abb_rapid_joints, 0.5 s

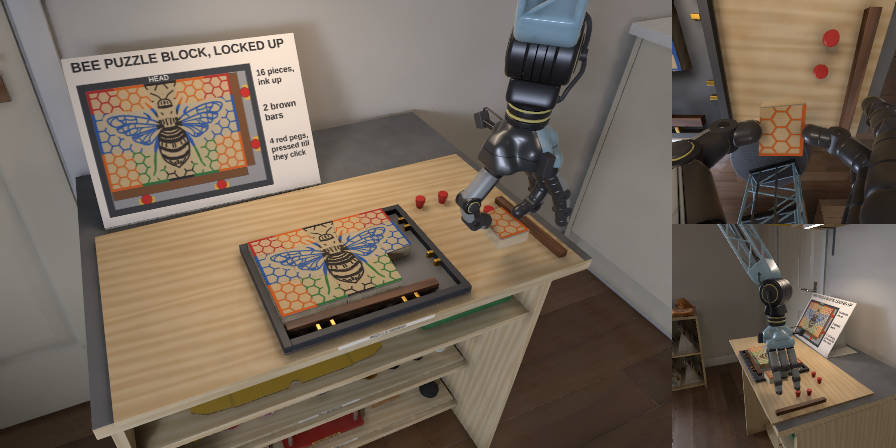R joints -2 43 -38 118 45 34 44, 562 -277 88, -1 -2 -100, -36 -93 2, 42, tips 0 -36 159, 30 95 176, 0 30 160, -30 97 176. Torso joints 505. Camera 263 371 591, 57 -54 -62, -68 -74 1
MoveAbsJ [-1.9,43.2,-37.5,117.6,45.1,34.1,44.2], vmax, fine, tool0;
g_MoveTo 42.1;
Set_thumb [0.0,-35.8,158.9];
Set_index [30.3,94.8,176.0];
Set_middle [0.0,29.6,160.1];
Set_ring [-30.3,96.7,175.8];
Set_torso [504.8];

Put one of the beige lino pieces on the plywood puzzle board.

MoveAbsJ [4.8,47.6,-33.9,116.7,49.3,30.1,37.2], vmax, fine, tool0;
g_MoveTo 27.3;
Set_thumb [0.0,-20.3,152.0];
Set_index [30.3,94.9,175.9];
Set_middle [0.0,6.3,148.8];
Set_ring [-30.3,96.3,176.0];
